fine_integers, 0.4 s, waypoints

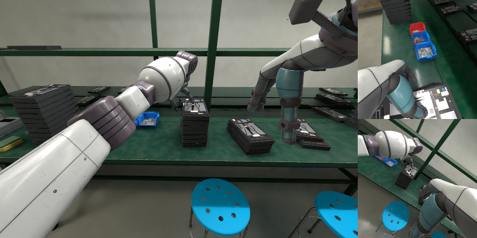R 568 -197 355, 0 0 -100, 100 0 0, 119, tips 21 -13 152, 30 130 154, 6 130 155. L 1039 -7 193, 34 -44 -83, 9 -86 50, 53, tips 22 -8 153, 21 -108 155, 9 -54 93. Camera 269 2 507, 88 2 -47, 2 -100 0
56800,-19683,35519,22210,22204,4,11900,2126,-1345,15195,2996,12955,15362,572,13017,15451,103931,-721,19270,26001,2449,4226,5324,2204,-753,15330,2139,-10806,15484,868,-5427,9259

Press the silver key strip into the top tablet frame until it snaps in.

56802,-19675,35520,22215,22198,4,11900,2126,-1344,15195,2996,12954,15362,572,13016,15452,104011,-1109,20407,26937,2404,4488,5361,2118,-752,15347,2148,-10778,15494,869,-5465,9236
